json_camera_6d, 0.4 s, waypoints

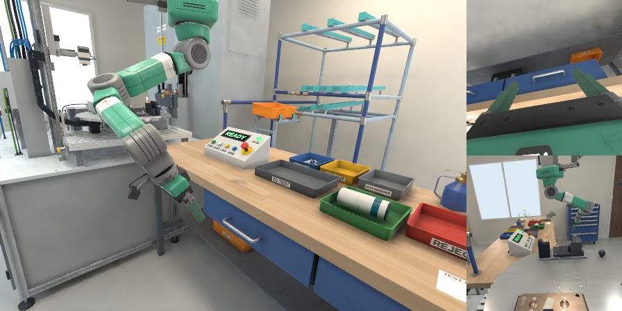R -126 146 632, 32 77 56, -66 -24 71, 110. Camera 528, 5 -96 -28
{"arm": {"position": [-0.126, 0.146, 0.632], "rotation": [-0.679, 0.597, -0.427, -0.658, -0.238, 0.714], "gripper": 0.110}}

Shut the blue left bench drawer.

{"done": true}
